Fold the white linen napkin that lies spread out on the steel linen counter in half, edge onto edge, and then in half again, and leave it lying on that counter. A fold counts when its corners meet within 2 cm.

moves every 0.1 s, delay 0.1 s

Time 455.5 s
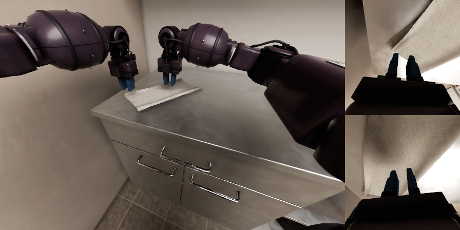C538 R498555381498600503594503466022e576524340 L454556366500600500594500466022e419511286

R518501523500518501500 L503500497500517501500
R518501523500517501500 L503500497501517501500
R518500523500517500500 L501502497501517501500
R518500523500518500500 L501502497501518501500
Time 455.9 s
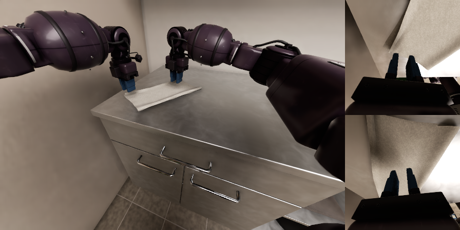C538 R506556391497600503582504442022e577524340 L454556365499600501582502442022e418511286

R518501523500518500500 L501501497500518501500
R518502522500517500500 L502502498500517501500
R514507519500513500500 L501508499500513500500
R509514514500509500500 L500515500500509500500
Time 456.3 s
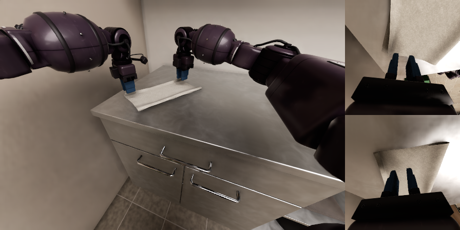C538 R514556401498600502563503423022e576524340 L455557364498600502563503423022e417511285

R503520508501505500500 L499520500500505500500
R501521503 L500521501
R500516500 L500516501
R500511500500500500500 L500511500
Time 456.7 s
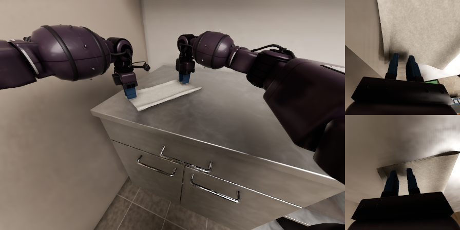C538 R516563405498600503556504417022e576527340 L455565363498600502556503417022e416516285

R500506500
L500505500
hold
hold
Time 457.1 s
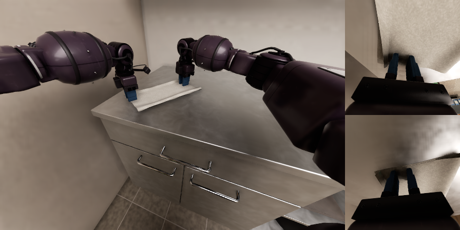C538 R516566405498600503556504417022e576529341 L455567364499600503556503417022e416517286

R498505503500500500514 L498505503500500501514
R496504506500500500527 L496505506500500501527
R495504508 L494505508
R494504509500500500540 L494505509501500500540
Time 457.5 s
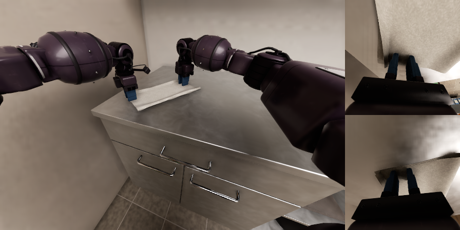C538 R515566407498600503556503417022e574529341 L454567365498600502556503417024e417517287

R495504508 L495506508
R496504507501500500540 L496506507500500501530
R496504507501500500530 L496506507500500501500
R496505508 L496506507
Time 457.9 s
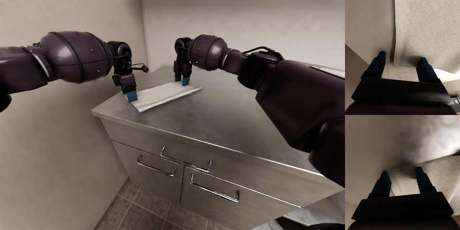C538 R513566409499600503556503417068e569528342 L452567368499600501556502417076e419518288

hold
R499503503 L498504504
R499495503 L498496503
R499485503 L498486503
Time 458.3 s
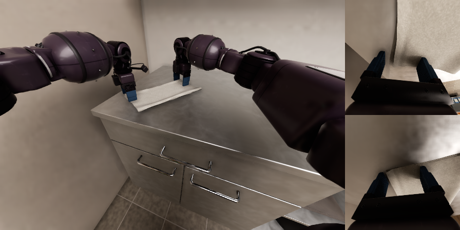C538 R512565410499600502556502417077e566528342 L451566369499600501556501417076e421518288

R500476501 L499477501
R501473498 L501474498
R500487499 L501486499
hold
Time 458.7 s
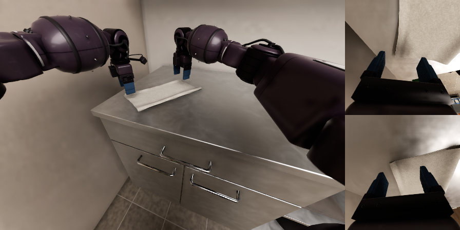C538 R512556411498600504556504417077e566524342 L451557369498600503556504417076e420514288

hold
R500499500
hold
hold
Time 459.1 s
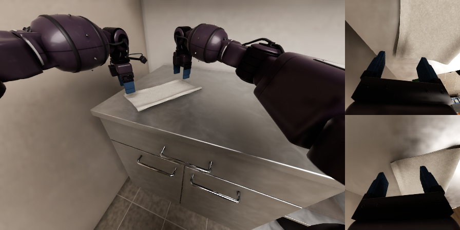C538 R512555410498600504556504417077e566524342 L451557369498600503556504417076e421513287

R499507501499500500500
R499506501 L500505501
hold
hold
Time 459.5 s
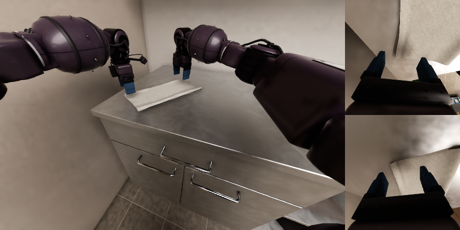C538 R512557410498600503556503417077e566524341 L451558369498600503556503417076e421513287

hold
hold
R497501495500496500462 L499501500500496500462
R493500488500492500500 L500499500500492499500
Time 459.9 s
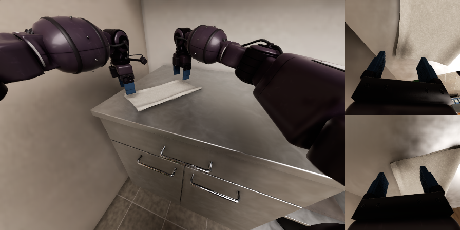C538 R512557410498600503556503418077e566524341 L451558369498600503557503418076e421513287

R489500481500487500500 L500499500500487499500
R485501478499484499500 L500501501500484499500
R484501476499482499500 L500500502500483499500
R484500475499482499500 L500499501500482499500
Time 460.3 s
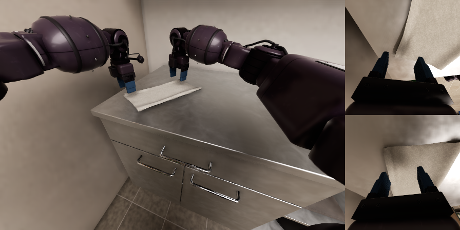C538 R507557402498600503572503431058e569524341 L451558369499600503572503431055e421513287

R485500475500482499500 L500499501500482500500
R484500475500482500500e503497500 L500500501500482500500
R484500475499483500500 L500500501500482499500
R484499475499483500500 L499499501500482499500
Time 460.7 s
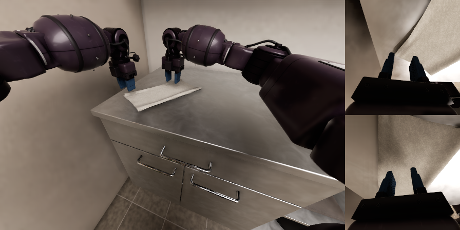C538 R500556391499600503588503453039e571524341 L451557370498600502588502453038e422513288

R483500475499482499500 L499498501500483499500
R484500475499482499500 L500499501499483499500
R484500475499482500500 L500500501499482500500
R484499475499482500500 L500499501500482500500
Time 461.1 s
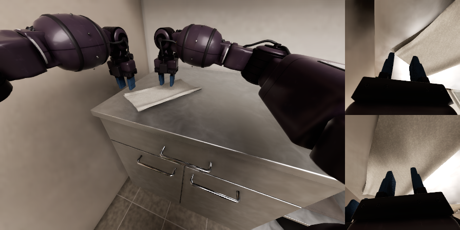C538 R493556380499600502598501478039e571524341 L451557370499600501598501478038e423513288

R484499475499483499500 L500499501500482499500
R484499475500483499500 L499499501500482499500
R484500475500482500500 L500499501500483500500
R484500475499482500500 L501499501500483500500
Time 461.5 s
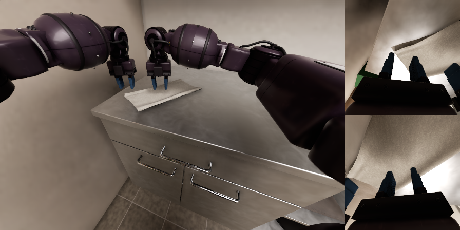C538 R487556369500600502600500505039e568525341 L451556371500600501600500505038e424513288

R484499475499482500500 L500499501499482499500
R484499475499482500500 L500499501499482499500
R484500475499483499500 L500499502500483500500
R484500475500483499500 L500499501500483500500
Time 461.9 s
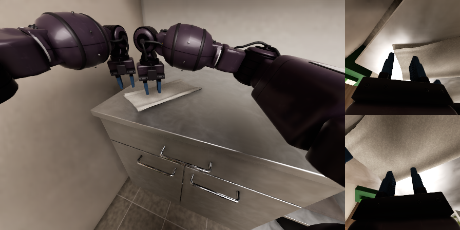C538 R480555358499600500595500532039e565525342 L451555371500600500595500532038e425512288

R484499475500482500500 L499499501500482500500
R485499476499483500500 L499499501500483500500
R487499480499486500500 L500499501500486499500
R490500486500490500500 L500500501500490499500
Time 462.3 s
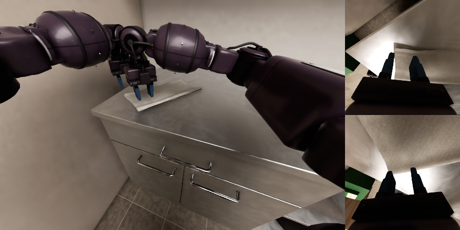C538 R473555347500600500584500555039e559526342 L451555372500600500584500555038e426512289

R495500493500495500500 L500500501500495500500
hold
hold
hold
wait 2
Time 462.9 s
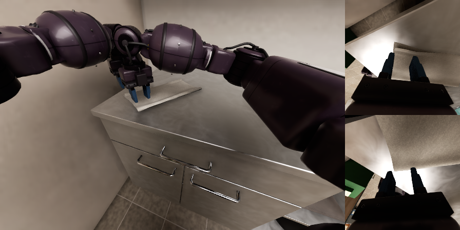C538 R472555344500600500580500560039e557526342 L451555372500600500580500560038e427512289

R501499501 L500499500
hold
R500499500
hold
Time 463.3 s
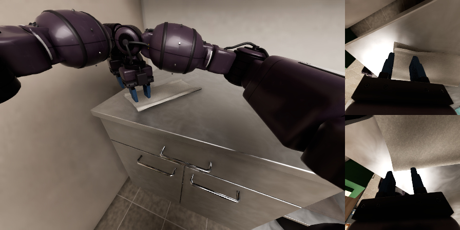C538 R472554345500600500580500560039e557526342 L451554372500600500580500560038e427512289

hold
R500506500 L501506500
R500512499 L502512499
R500519498 L501519498e496505501
R501521499 L500522498
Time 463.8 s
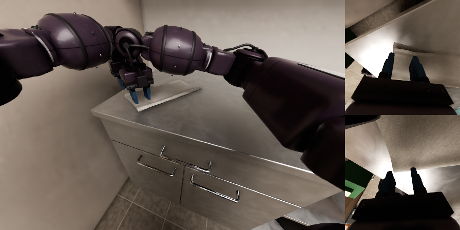C538 R472557344500600500580500560039e557527342 L451557372500600500580500560038e426513289

R501519499 L501519499500500500500
R500514499 L501516499
R500510500 L500513500
R500507500500500500490 L499509500500500500490
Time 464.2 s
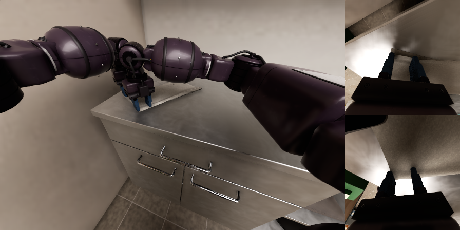C538 R472565344500600500580500560039e558531342 L452565371500600500580500560038e425516289

R501506500 L500505500
R500506500499500499490 L500506500500500500490
R500507501499500499490
R501507501500500499490 L500507501500500500490
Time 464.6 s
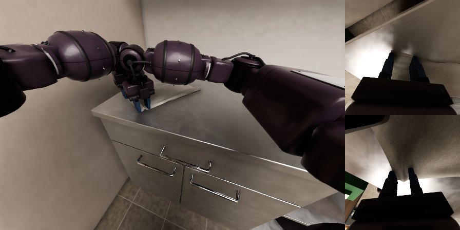C538 R471566344499600500580501560029e558532342 L451567372500600500580500560032e425517289

R501508502500500499490 L500508502500500500490
R501509502500500499491 L500508502500500499490
R501509502500501499493 L500509502500500499491
R501510502500501499495 L500509502500500500493
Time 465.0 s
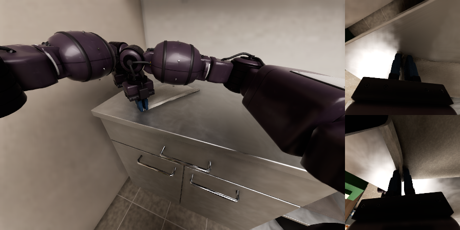C538 R471566344499600500580501560010e558532343 L451567372500600500580500560013e425518290

R501509502 L500509502500500500495
L500508502
R501508502
R501506502 L499506501
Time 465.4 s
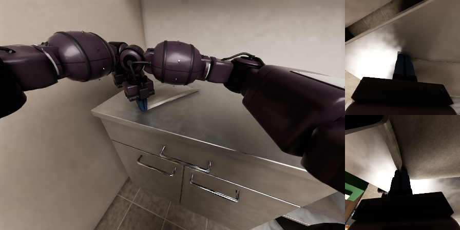C538 R471566344499600501580501559003e558532343 L451567372500600500580499560003e425518290

R499499501 L498499500
R498493499e497491500 L497492500
R498491499 L497491499
hold
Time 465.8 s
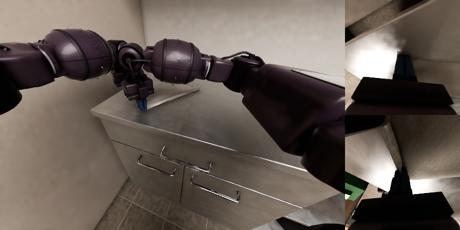C538 R471564343500600500580500559003e557530341 L451566370500600500580500560003e424516288

hold
L500504501499500500500
hold
hold
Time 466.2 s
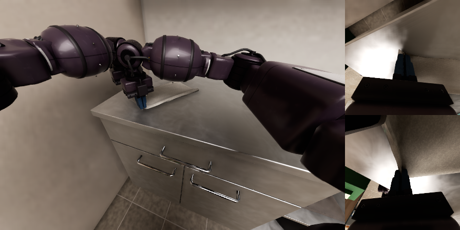C538 R471563343500600500580500559003e557529342 L451564371500600500580500560003e424515288

hold
hold
R500505501 L499505501
R500504500 L499505501
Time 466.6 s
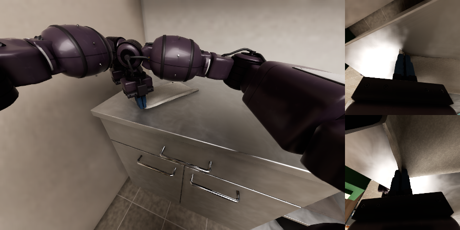C538 R471563343500600500580500559003e557529342 L451564371500600500580500560003e424515288

L500503500
hold
hold
hold
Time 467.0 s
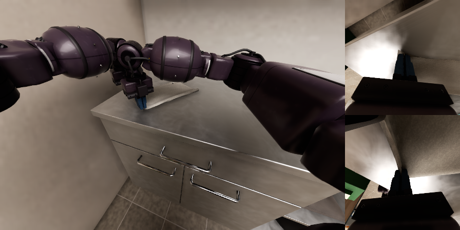C538 R471563343500600501580500559003e557530342 L451565371500600500580500560003e424516288

R495501498 L496501497
R490500494 L491500493
R483500489 L483500489
R478498485 L478499485
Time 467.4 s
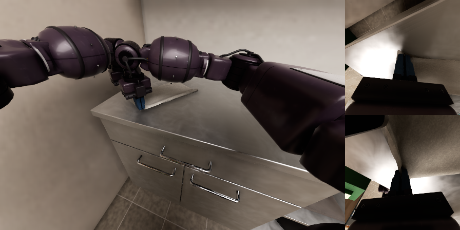C538 R469563342500600500580500559003e555530342 L449564369500600500580500560003e421515287

R474494483 L474495482
R472489482 L473489481
R473483481 L474482481
R474477482 L475476482
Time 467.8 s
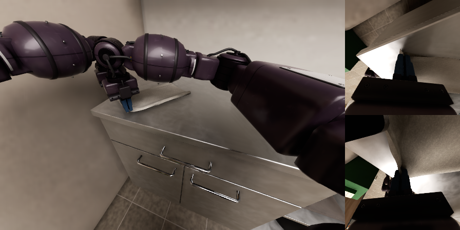C538 R459560335500600500580500559003e544529341 L438562362500600500580500560003e408512281

R478470485e476472495 L478470485
R482465488e481466494 L482466488
R489464493e488469494 L489465492
R496467497e496469495 L496467497
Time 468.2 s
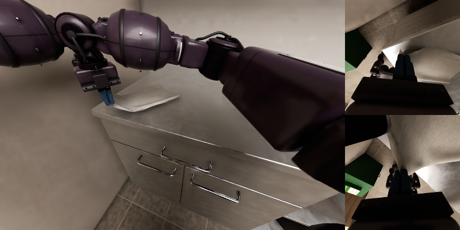C538 R449547328500600500580500560003e534518338 L429549355500600500580500560003e399505274

R508477506e509477499 L508478506
R518487513 L518488513
R520495514 L520495514
R514498510 L514498510
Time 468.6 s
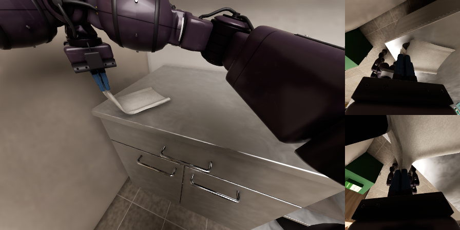C538 R451537330500600500580500560003e536509338 L431538357500600500580500560003e403501276

R506500504 L506499504
R502500501
hold
hold
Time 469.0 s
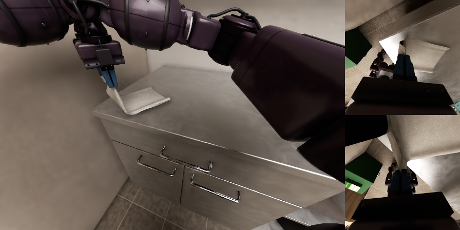C538 R455536332500600500580500560003e540509338 L435538359500600500580500560003e407501278

R500501500 L500501500
hold
R500500500 L500499500
R500499500 L500498500
L500498500
R500499500
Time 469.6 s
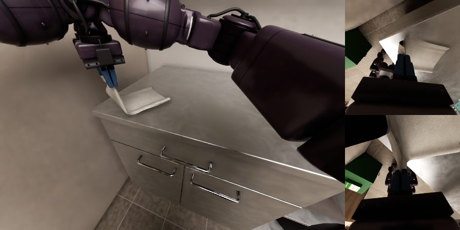C538 R455536332500600500580500560003e540509338 L435537359500600500580500560003e407500278

hold
hold
hold
R504499502 L505498502500501500500
R509498504500501500500 L511496505
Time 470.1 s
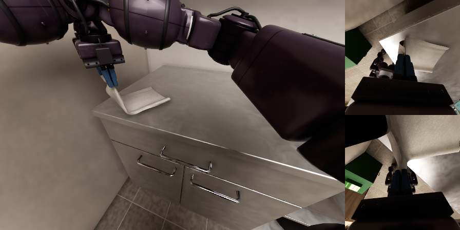C538 R455536332500600500580500560003e540509338 L435537359500600500580500560003e407500278

R518501509501502501500 L520499511501502501500
R525505514501502501500 L526504515502502502500
R529513518502502502500 L530513519503502502500
R528519519503501502500 L530520520503501502500
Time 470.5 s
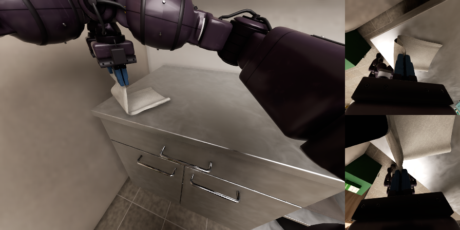C538 R464537337499600502582500558003e547509340 L444537365498600502582500558003e415501282

R526523517503501502500 L527525518503501502500
R524524516503501502500 L524525516504501502500
R521524514503501502500 L521525514504501502500
R518523511503500502500e523507499 L518524513503500502500
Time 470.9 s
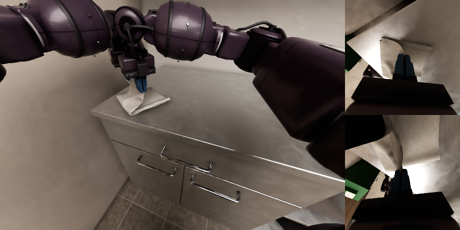C538 R475547345495600507583500556003e561515341 L456548372496600507583500556003e427506288

R513518508502500501500 L514518510502500501500
R509511506 L509511506
R504505502 L503505502501500501500
hold
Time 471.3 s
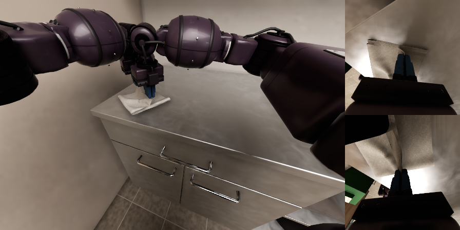C538 R480554348494599509583500556003e569517341 L461555376494599509583500556003e434511290

hold
L500500500
R500500500
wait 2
R500499500
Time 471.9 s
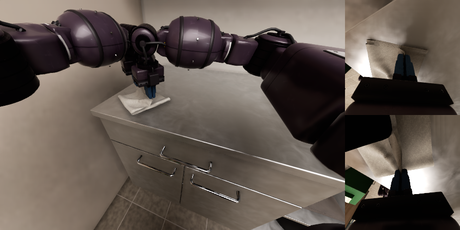C538 R480554348494599509583500556003e569517341 L461555376493599509583500556003e434511290

hold
hold
hold
R503503502 L502504502
R506507504501500501500 L505508504
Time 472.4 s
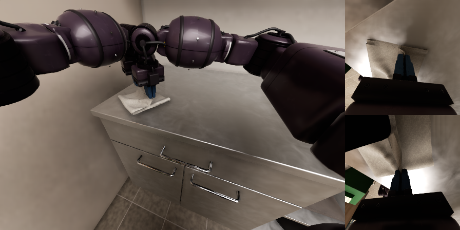C538 R480554348494599509583500556003e569517341 L461555376493599509583500556003e434511290

R509513506 L508513506
R510515507 L510514507501501500500
R509514507501500500500 L509514507502501501500
R507512506 L508512506
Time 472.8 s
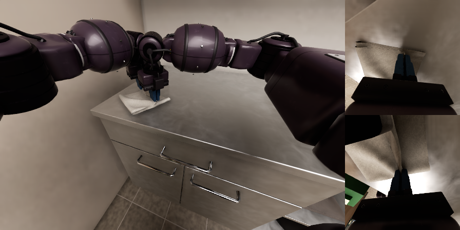C538 R484559351493599510583500556003e573519340 L465560379494599510583500556003e440514292

R505510504501500501500 L505509504
R504507502501500501523 L504507502501499500523
R502503501 L502504501
L501501500500500500500
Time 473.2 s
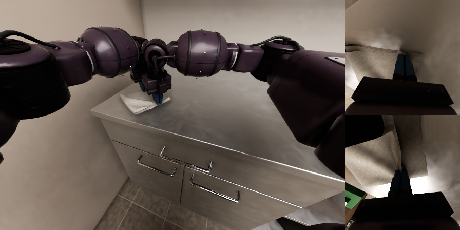C538 R486563352492599511583500556005e576521340 L467564380493599512583500556003e444517292

hold
hold
hold
R500500500
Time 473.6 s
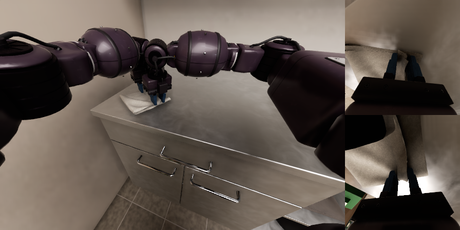C538 R486563352492599511583500556026e576521340 L467564380493599511583500556026e444517292

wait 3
R500499500 L500499500
R499494499 L498494499
R496488497499500500500 L496488497
R490485493499500499500 L491485493499500499500
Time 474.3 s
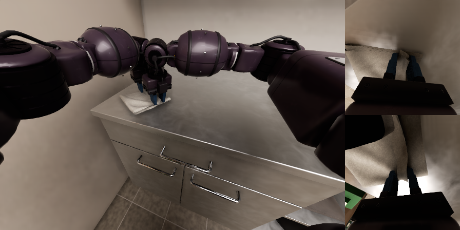C538 R486562352492599511583500556026e576521340 L467563380493599511583500556026e443517292

R486486490499500499500 L486486490
R486489490499500499500 L485489491
R489492492 L489492492499500500500
R494495495 L495495495
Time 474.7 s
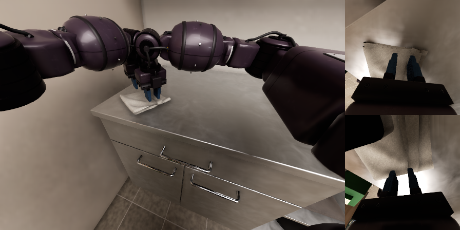C538 R481556349493599510583500556026e571519341 L462557377493599511583500556026e435512291

hold
hold
hold
hold
